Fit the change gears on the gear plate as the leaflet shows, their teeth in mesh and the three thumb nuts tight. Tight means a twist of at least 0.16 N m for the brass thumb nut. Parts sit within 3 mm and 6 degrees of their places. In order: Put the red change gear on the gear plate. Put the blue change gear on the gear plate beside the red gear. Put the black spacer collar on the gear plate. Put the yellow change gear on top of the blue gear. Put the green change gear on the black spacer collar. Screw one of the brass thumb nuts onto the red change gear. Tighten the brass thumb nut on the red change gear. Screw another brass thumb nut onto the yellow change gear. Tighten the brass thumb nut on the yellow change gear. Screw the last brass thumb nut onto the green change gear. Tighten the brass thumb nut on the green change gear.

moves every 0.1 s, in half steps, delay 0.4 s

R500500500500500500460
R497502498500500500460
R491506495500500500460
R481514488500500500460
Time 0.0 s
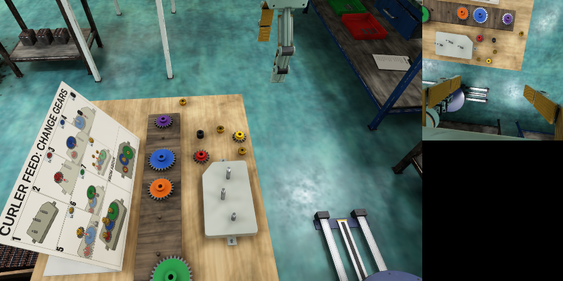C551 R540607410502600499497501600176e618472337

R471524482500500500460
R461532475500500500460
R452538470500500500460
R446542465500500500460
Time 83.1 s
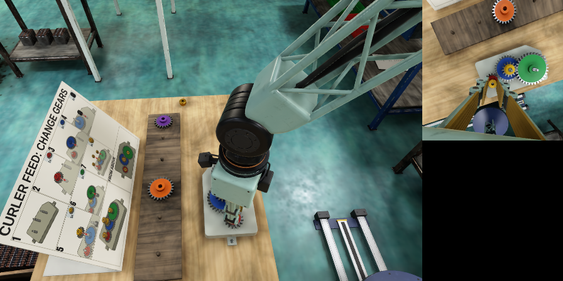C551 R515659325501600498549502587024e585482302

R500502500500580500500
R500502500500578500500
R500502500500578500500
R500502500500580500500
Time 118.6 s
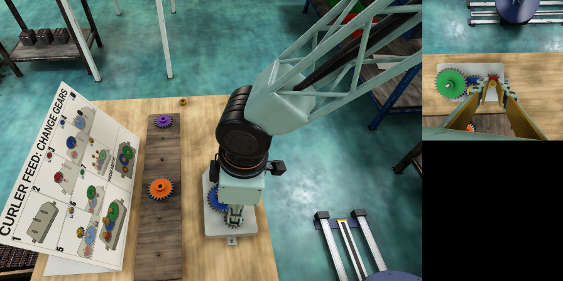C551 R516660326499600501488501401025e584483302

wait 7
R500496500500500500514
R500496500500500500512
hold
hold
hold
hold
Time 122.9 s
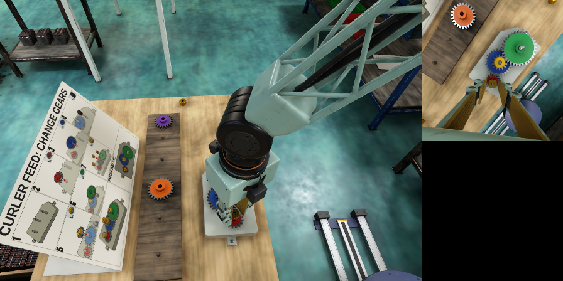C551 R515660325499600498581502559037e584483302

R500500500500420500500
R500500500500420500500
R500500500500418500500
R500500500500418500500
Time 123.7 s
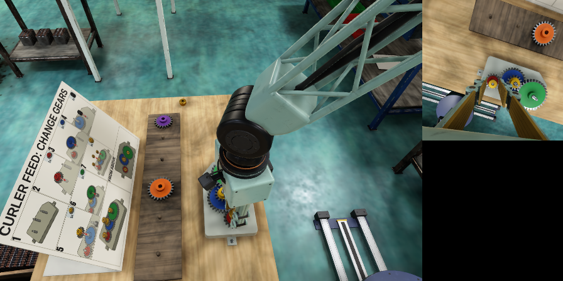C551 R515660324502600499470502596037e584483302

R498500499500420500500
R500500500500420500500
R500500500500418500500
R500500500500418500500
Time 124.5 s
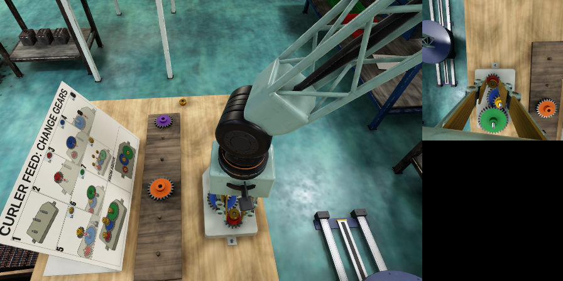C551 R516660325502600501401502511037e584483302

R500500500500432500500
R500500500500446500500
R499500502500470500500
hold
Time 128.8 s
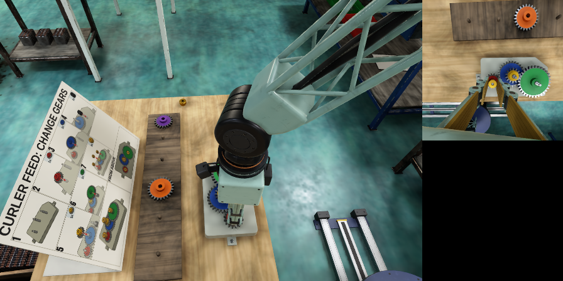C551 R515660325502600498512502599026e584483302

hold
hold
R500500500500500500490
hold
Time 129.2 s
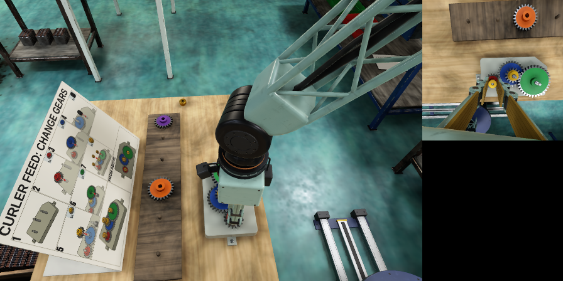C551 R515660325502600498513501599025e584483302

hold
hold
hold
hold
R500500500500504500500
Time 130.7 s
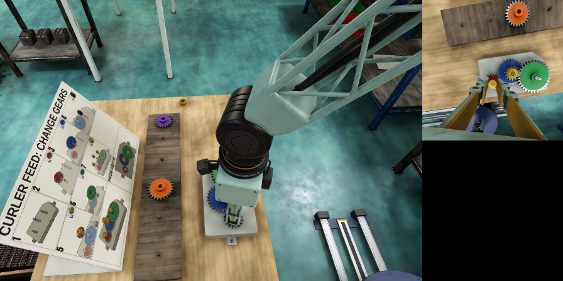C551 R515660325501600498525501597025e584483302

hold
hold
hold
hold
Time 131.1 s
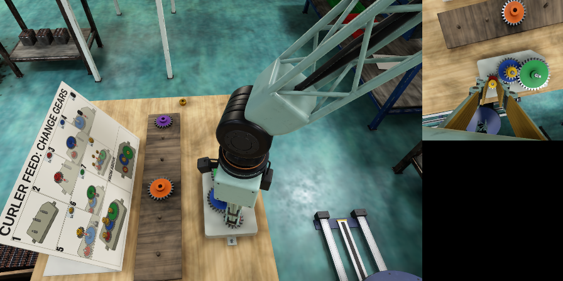C551 R515660325501600498530502595025e584483302

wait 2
R500500500500506500500
R500500500500512500500
R500500500500518500500
R500500500500522500500
R500500500500526500500
R500500500500526500500
R500500500500524500500
R500500500500524500500
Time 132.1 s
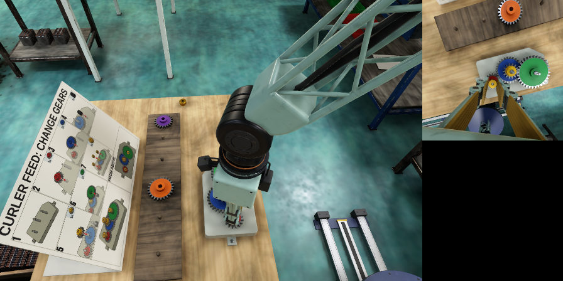C551 R515660325501600498535502594025e584483302

R500500500500520500500
R500500500500514500500
hold
hold
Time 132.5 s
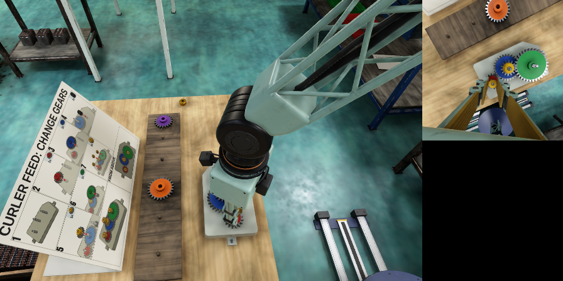C551 R515660325500600498553502585025e584483302

hold
hold
hold
hold
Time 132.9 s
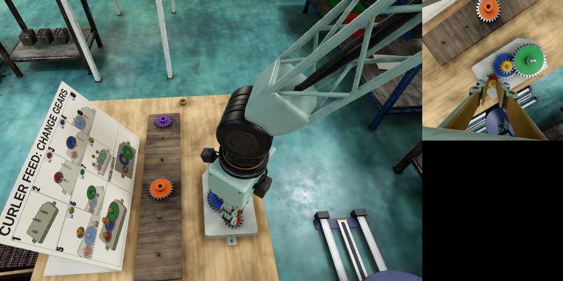C551 R515660325500600498561502579024e584483302

hold
R500500500500506500500
R500500500500510500500
R500500500500514500500
R500500500500516500500
R500500500500518500500
R500500500500520500500
R500500500500518500500
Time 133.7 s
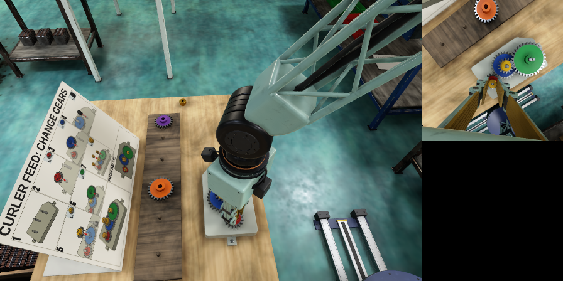C551 R515660325500600498564501577024e584483302

R500500500500512500500
R500500500500508500500
hold
hold
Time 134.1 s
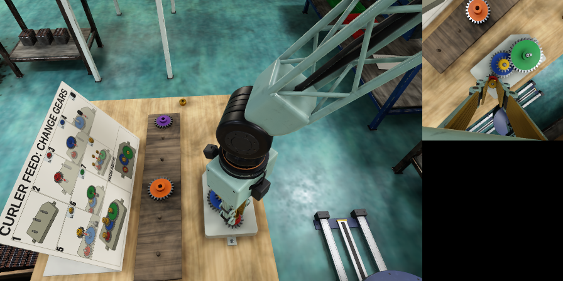C551 R515660325500600498573501568025e584483302

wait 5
R500500500500502500517
hold
hold
hold
hold
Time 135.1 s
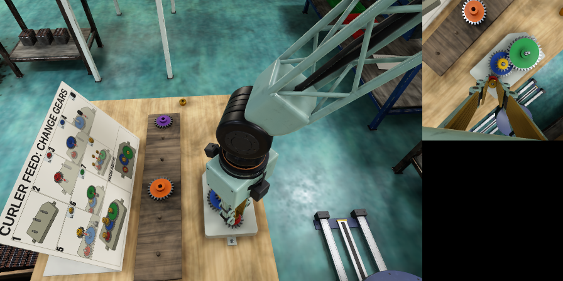C551 R515660325500600498575501566025e584483302

hold
hold
hold
R500496500
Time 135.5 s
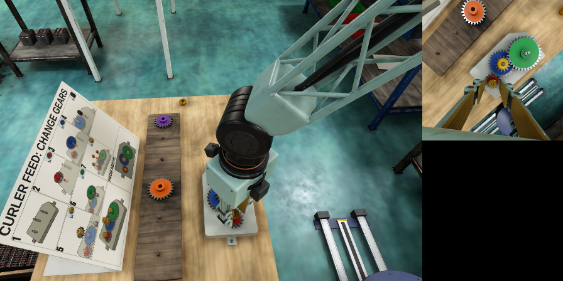C551 R515660325500600498576501565042e584483302

R500492500
R500486500500494500500
R500482500500488500500
R500474500500482500500
R499468502500478500500
R500464503500476500500
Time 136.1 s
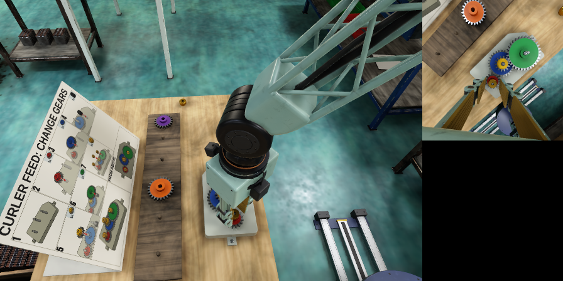C551 R515659325500600498576501565042e585482302

R499462507498476499500
R497466520498476499500
R497474536500476500500
R496486550500474500500
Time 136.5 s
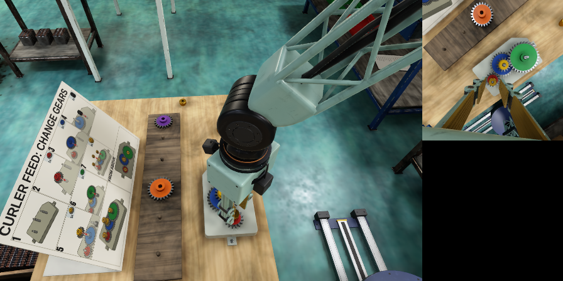C551 R515655325500600498569502573042e588479301

R494496556501474498500
R493502561501476498500
R492500565500476500500
R494498569500476500500
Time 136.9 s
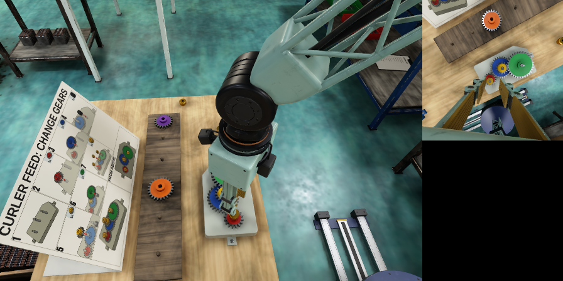C551 R514647329500600498552502585042e591476302

R493502571502476501500
R493502571502476501500
R493498573502476501500
R493500576503476500500
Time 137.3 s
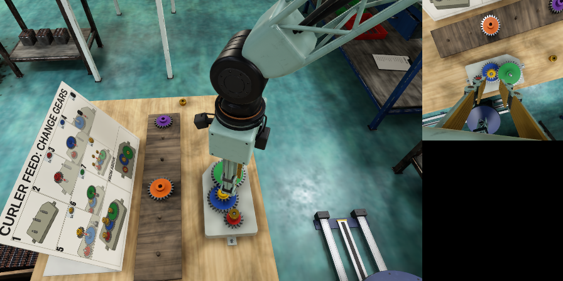C551 R513646342501600497535502594042e591479310

R493502576504476501500
R493502576503476502500
R493500576502476501500
R492502578502476501500
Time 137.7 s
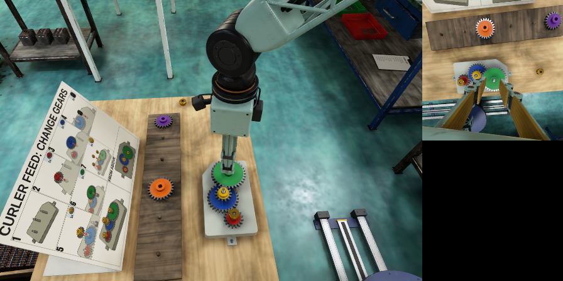C551 R512646356501600497519503598042e591483319

R492502575502476501500
R493500573504476501500
R491502572504476501500
R493500571503476502500
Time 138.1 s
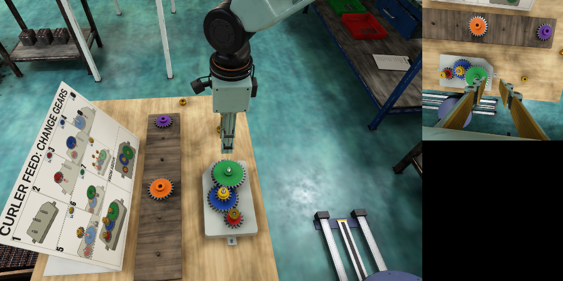C551 R511646372502600497500503600042e590489328

R493502573502476501500
R492508568502476501500
R491518559503476502500
R496536538503476502500
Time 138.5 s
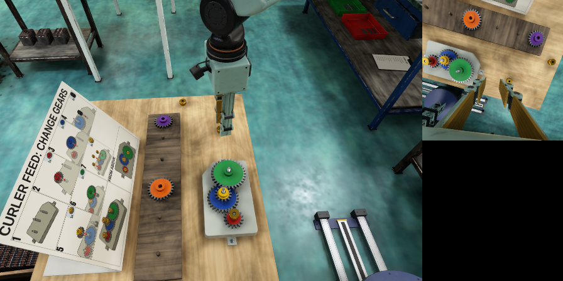C551 R509646389502600498481503598042e590495337

R498550519503474502500
R498556506504474501500
R500552500503476500500
R501548498502476501500
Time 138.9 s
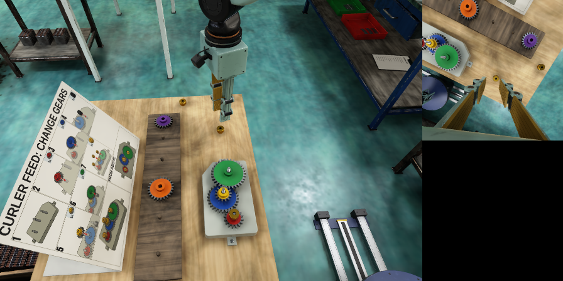C551 R508648405502600498461503592042e589503345

R502544501502476501500
R500536500502476501500
R498534499502476501500
R501528498502476501500
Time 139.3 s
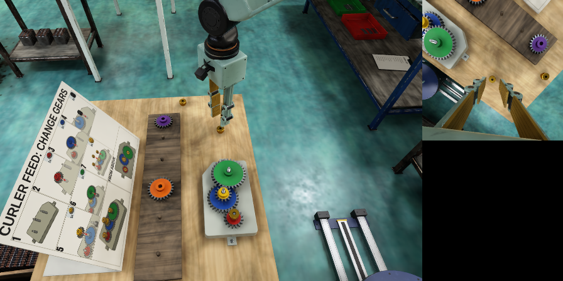C551 R508659407503600499444502583042e586510349

R500520500502476501500
R500514500500480500500
R500510500500486500500
hold
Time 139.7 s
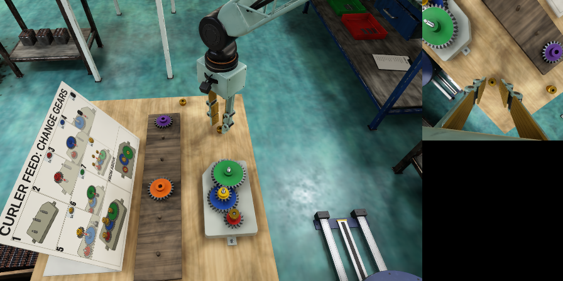C551 R508668407503600500430502571042e584514350

R501502498
hold
hold
hold
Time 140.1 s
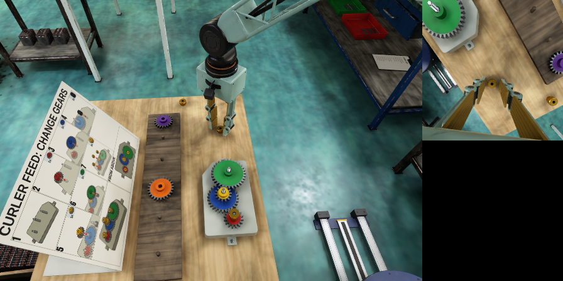C551 R508671407503600500420502560042e583515351

hold
hold
hold
hold
R500500500500500500474
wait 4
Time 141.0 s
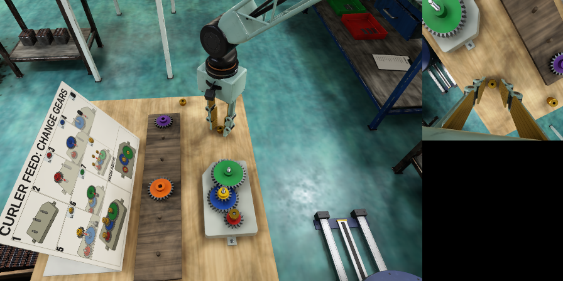C551 R508671407502600501420502559042e583515350

hold
hold
hold
R500496500
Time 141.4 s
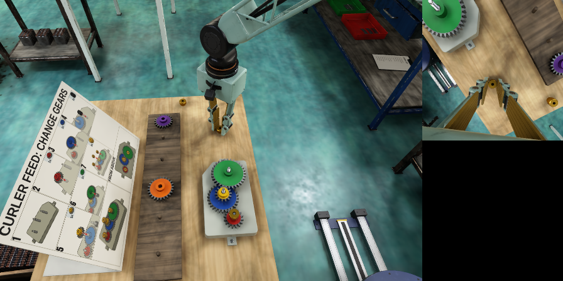C551 R508671407502600501420502559025e583515350

R499492502500498500500
R500484500500494500500
R500476500500488500500
R500468500500480500500
R500462500498476499500
R500456500498474499500
R500452500498472499500
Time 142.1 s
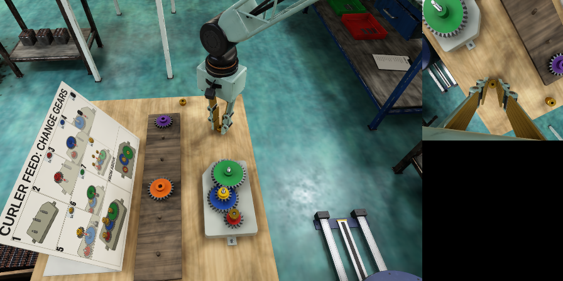C551 R508670407502600501418501558025e583514350

R500446500500472500500
R500442500500474500500
R501440488498474499500
R500446474498472499500
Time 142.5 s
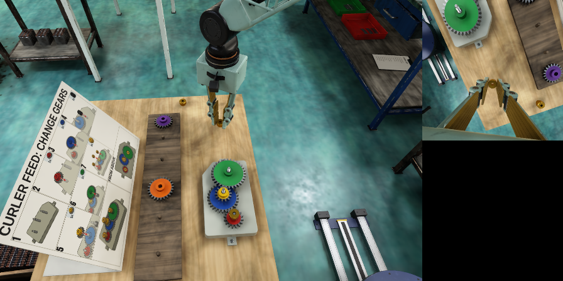C551 R508663407502600501411501545025e585510349

R500464454498472499500
R502486436498474499500
R501500424500474500500
R502500423501472498500
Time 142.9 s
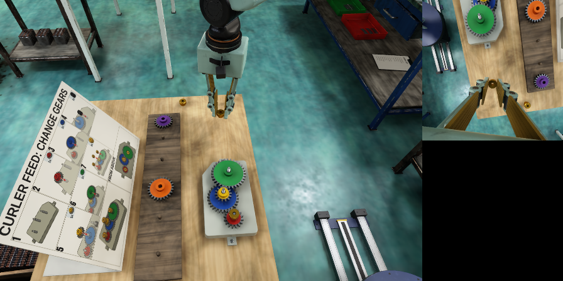C551 R508651407501600502403501526025e589503346

R501498424498472499500
R501498424497472498500
R503498426497472498500
R504498424498474499500
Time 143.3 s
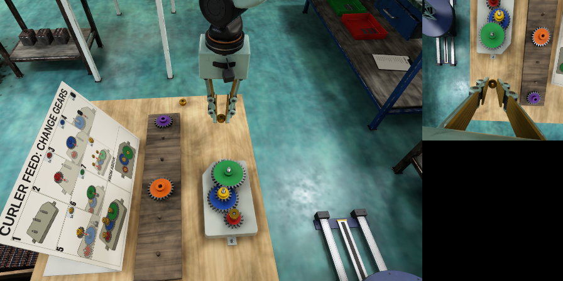C551 R509645394501600502400501503025e590496338

R503500426497474500500
R501500427498472499500
R500500429497472498500
R499500430497474498500
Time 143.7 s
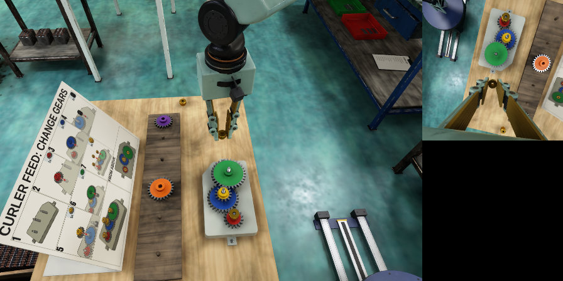C551 R509645378501600503402502481025e590490328

R501498434497474500500
R500498439497472500500
R501500444498472499500
R501502450498474499500
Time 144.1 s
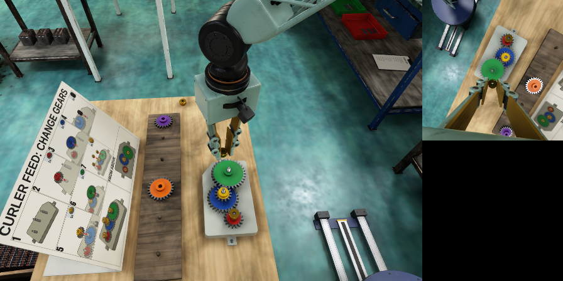C551 R509645364501600503407502464025e589485319

R502506456498474499500
R502510466497472500500
R500518477497472500500
R501520488497474500500
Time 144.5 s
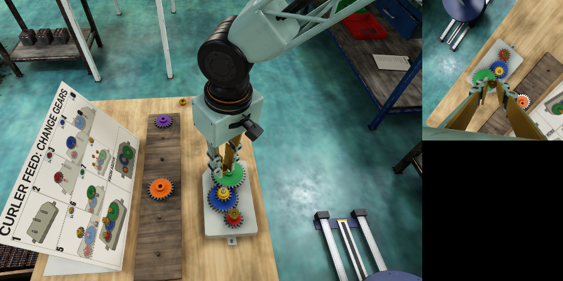C551 R509645348500600503418502443025e589482312

R501518496498480499500
R501510498500486500500
R501504498500492500500
hold
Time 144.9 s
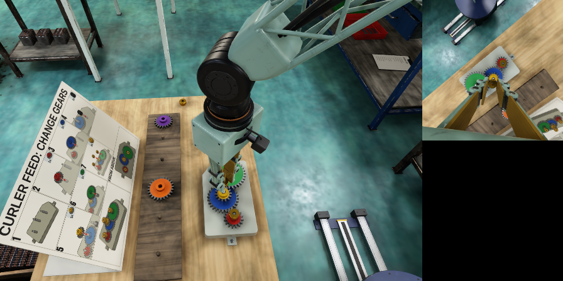C551 R509647341500600503432502427025e588481308

hold
hold
hold
hold
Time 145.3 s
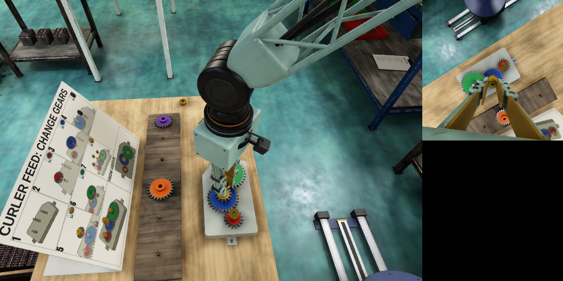C551 R510650340500600502441502420025e587483309

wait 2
R500502500
hold
R499504502
hold
R500504500
R500504500
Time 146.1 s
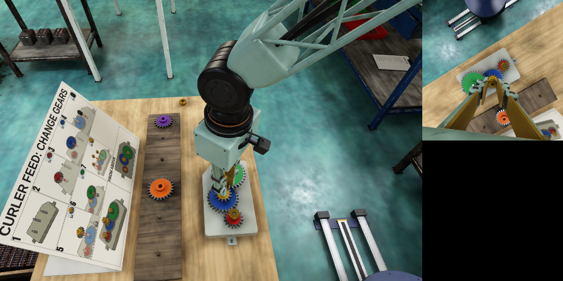C551 R510650340500600502441502420025e587483309

R498506499
R500506500
R500506500
R500506500
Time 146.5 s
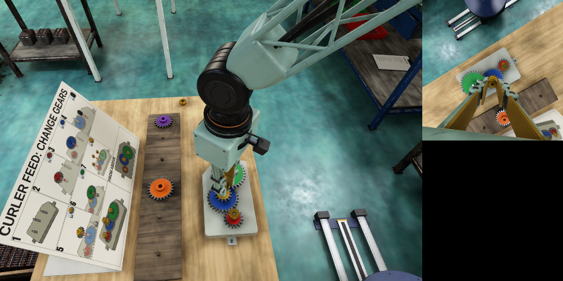C551 R509651340500600502441502420025e586483309

R500506500
R501506498
R501504498
R500504500
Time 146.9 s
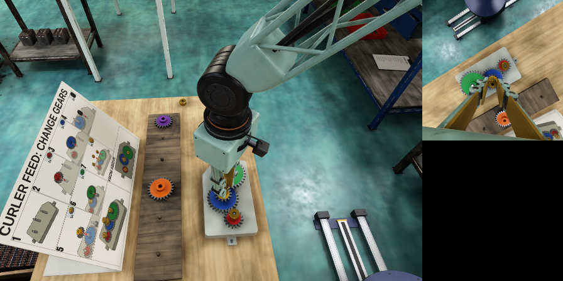C551 R509653340500600502441502420025e586484309

hold
hold
hold
hold
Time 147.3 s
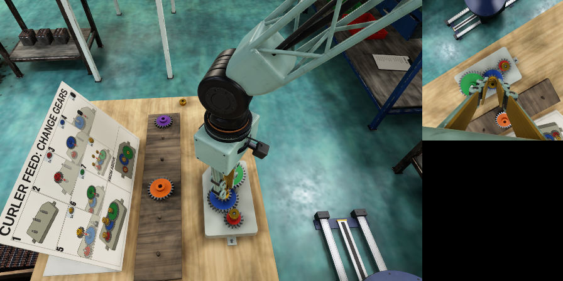C551 R509654340500600502441502420025e585485309

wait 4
R500502500500520500500
R500502500500544500500
R500502500500564500500
R500502500500576500500
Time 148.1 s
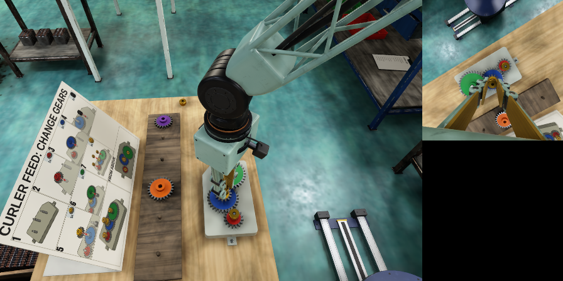C551 R509654340500600502441502420025e585485309

R500502500500582500500
R500502500500584500500
R499502502500582500500
R499502502500582500500
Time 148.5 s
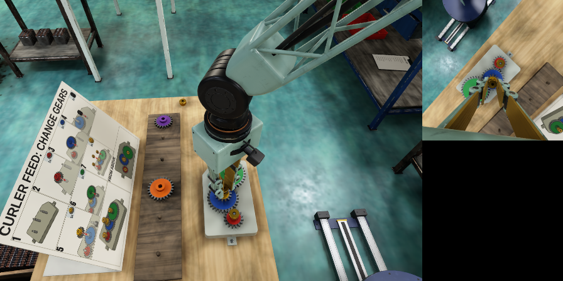C551 R509654340501600502416502446025e585485309

R500502500500582500500
R500502500502582501500
R500502500500582500500
R499502502500580500500
